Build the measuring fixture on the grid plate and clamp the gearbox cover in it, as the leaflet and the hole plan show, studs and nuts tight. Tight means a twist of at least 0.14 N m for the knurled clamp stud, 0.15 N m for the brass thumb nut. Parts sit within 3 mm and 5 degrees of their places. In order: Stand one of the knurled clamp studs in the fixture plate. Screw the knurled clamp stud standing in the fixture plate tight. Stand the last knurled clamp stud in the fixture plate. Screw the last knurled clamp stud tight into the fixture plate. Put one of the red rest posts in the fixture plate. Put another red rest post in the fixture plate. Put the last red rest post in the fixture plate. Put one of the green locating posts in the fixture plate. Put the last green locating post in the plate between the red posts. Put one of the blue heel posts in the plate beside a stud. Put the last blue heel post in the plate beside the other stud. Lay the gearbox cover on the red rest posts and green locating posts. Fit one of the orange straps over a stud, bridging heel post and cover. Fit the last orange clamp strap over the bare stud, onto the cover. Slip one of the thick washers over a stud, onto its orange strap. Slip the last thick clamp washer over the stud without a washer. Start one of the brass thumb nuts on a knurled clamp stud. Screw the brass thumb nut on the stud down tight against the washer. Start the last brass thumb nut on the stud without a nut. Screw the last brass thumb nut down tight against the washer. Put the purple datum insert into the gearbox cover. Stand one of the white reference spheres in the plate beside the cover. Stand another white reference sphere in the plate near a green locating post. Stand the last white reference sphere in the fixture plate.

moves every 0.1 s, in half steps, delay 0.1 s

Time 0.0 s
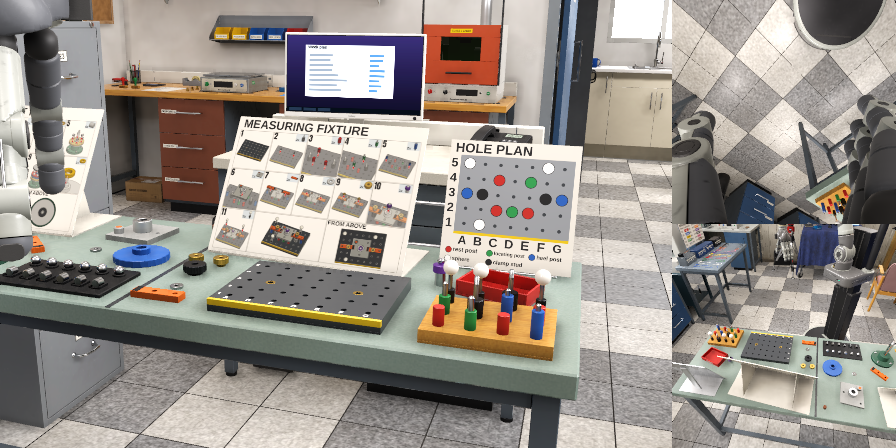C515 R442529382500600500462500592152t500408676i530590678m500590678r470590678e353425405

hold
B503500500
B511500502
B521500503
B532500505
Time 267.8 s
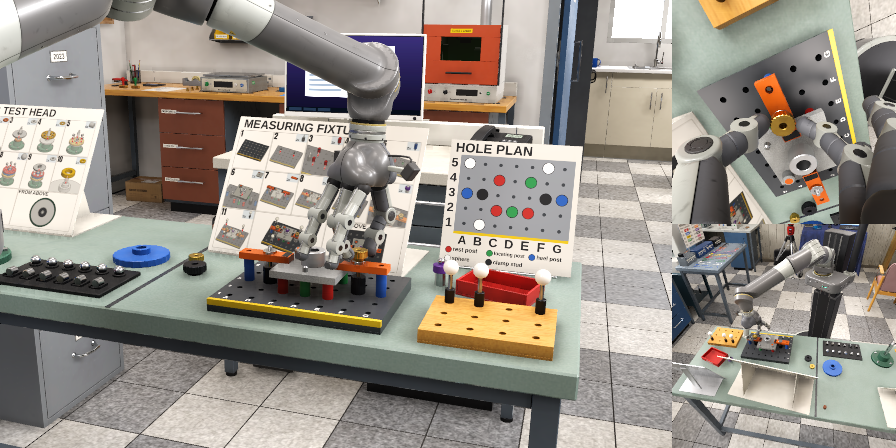C515 R510588547494600494431491428033t500470676i530597675m500526678r470601674e426483524

Rt500499500i500521487r500518487
Ri500517489r500514489
Ri500513491r500509493
R500490500i500508494r500506495
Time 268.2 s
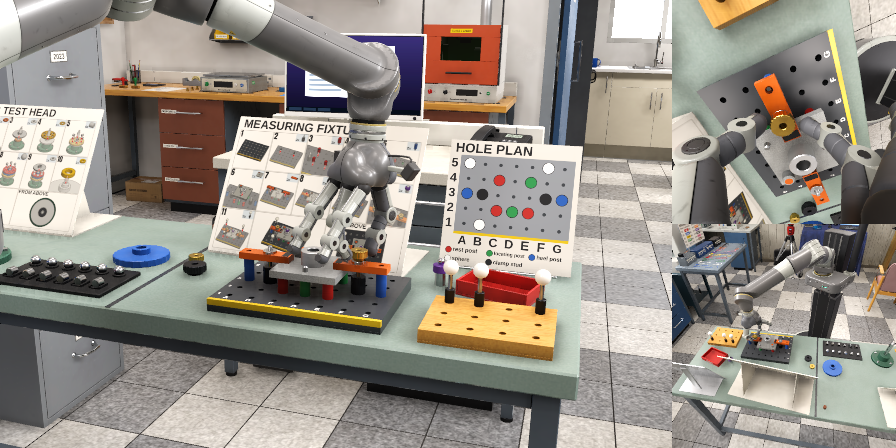C515 R510588547494600494431491428037t500469676i530621660m500529678r470621660e426483524

R499478501
R491466508500496500500r500502499
R477458516500492500500i500501499
R450470534500476500500
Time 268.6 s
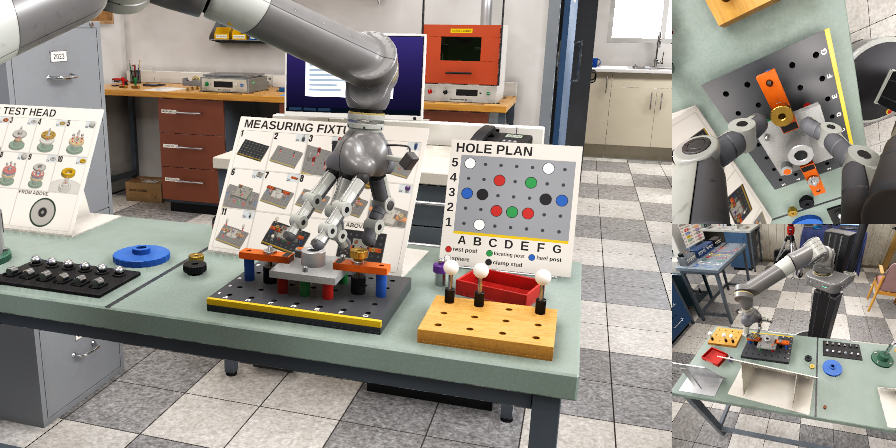C515 R508581549494600494433492426037t500469676i530624658m500529678r470625657e423479524

R422492549500456500500
R411502557500442500500
R411500557499436501500i500502498
R414498557499436501500
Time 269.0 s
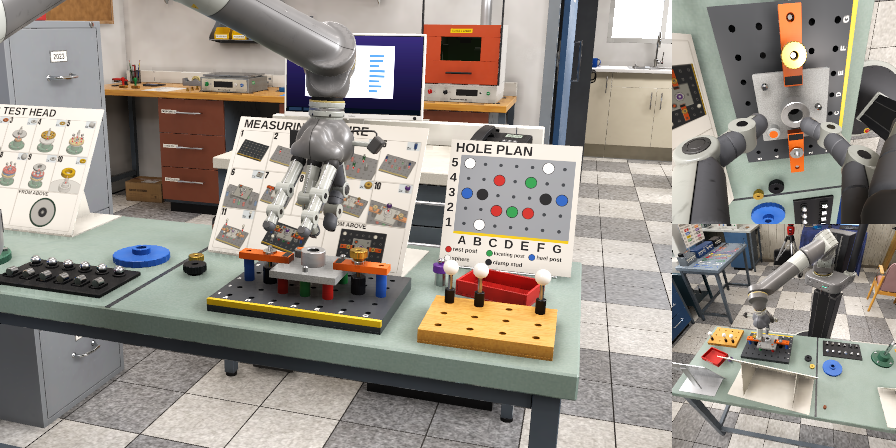C515 R490580560497600492468492405037t500469676i530623659m500529678r470625657e410471526

R415500559500436500500
R415500559500434500500
R414500557500434500500
R414500557500436500500i500503497
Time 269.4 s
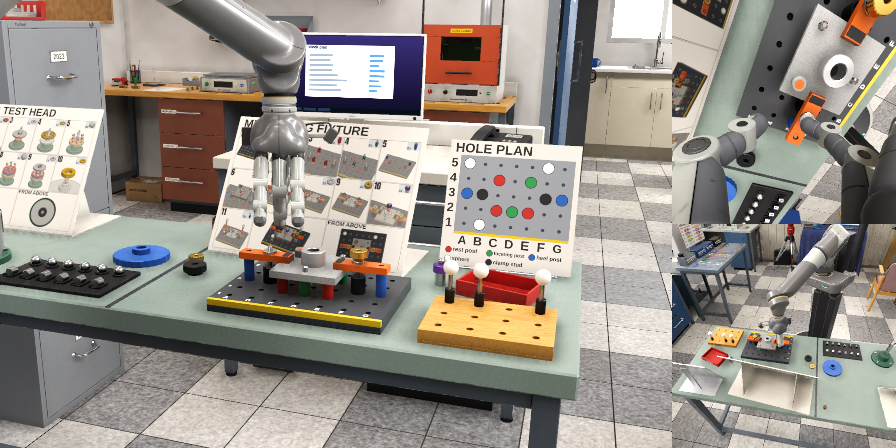C515 R471580573502600492519492402037t500469676i530623659m500529678r470625657e399466527

R414498557500436500500
R415500559500434500500
R416500560500436500500
R418502559500436500500
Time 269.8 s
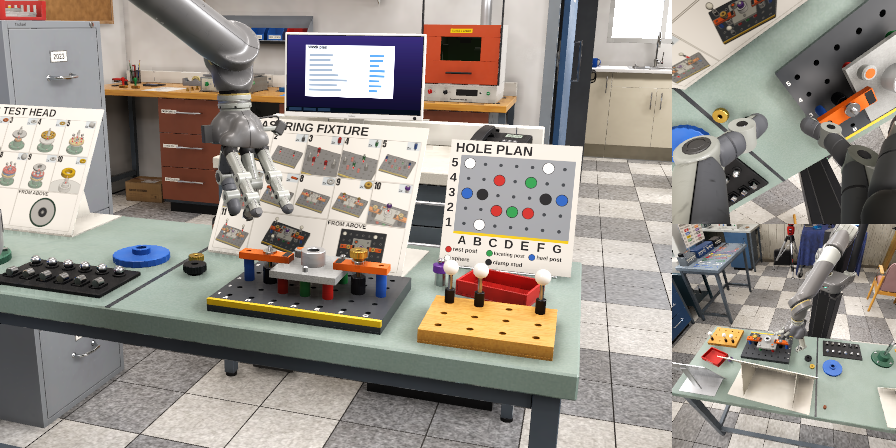C515 R452580587506600494564492423037t500469676i530622659m500529678r470625657e390463527

R416508557500436500500
R419532554500440500500
R427560548500448500500
R451580533500468500500
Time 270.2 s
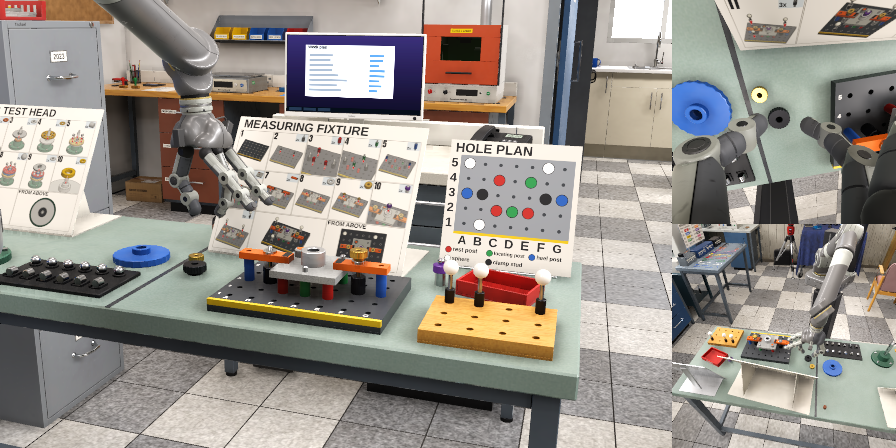C515 R434587599508600496591491460037t500469676i530622659m500529678r470625657e385466529

R476582515
R493564504501500501500
R499538501
R501518499
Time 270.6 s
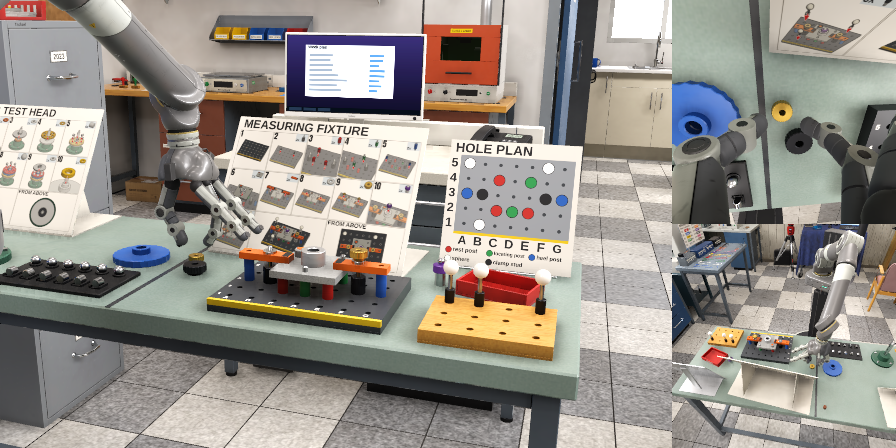C515 R431601601508600496593491464037t500469676i530622659m500529678r470625657e385474534

hold
hold
hold
R501506499
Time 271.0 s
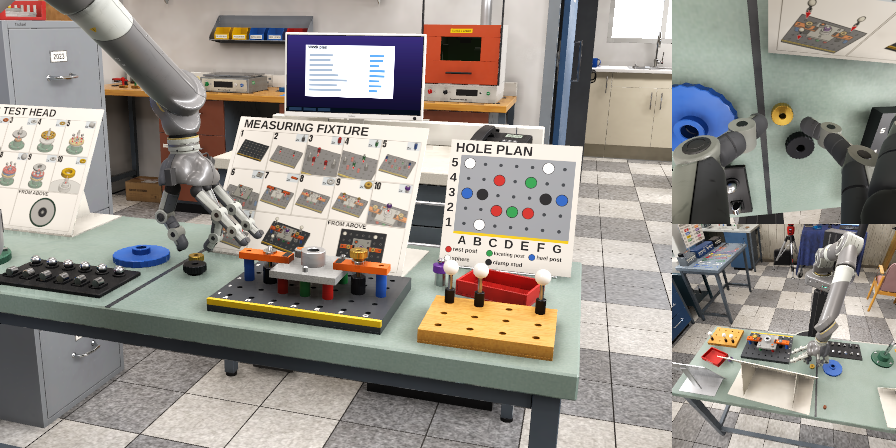C515 R431602601508600497593491464037t500469676i530622659m500529678r470625657e385475534

R504512499
R504520499
R503524500
R501520499
